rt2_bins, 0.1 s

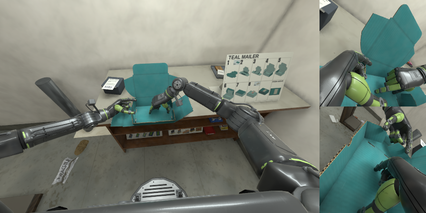R 507 -26 834, 1 1 -100, 1 100 1, 67, tips 16 -10 123, 15 100 125, 6 43 75, -10 41 66, -22 39 60. L 509 112 898, 0 -98 -18, -100 -1 9, 59, tips 15 4 124, 15 -97 125, 6 -44 74, -10 -41 66, -22 -39 59. Base. Head -4 49. Camera 99 -4 1351, 66 -5 -75, -7 -100 0

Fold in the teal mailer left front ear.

0 128 128 128 128 128 128 115 128 128 128 128 128 128 128 128 128 128 128 128 128 128 128 126 129 127 128 131 128 97 128 128 128 128 128 128 128 128 128 128 128 128 128 128 128 128 128 128 128 128
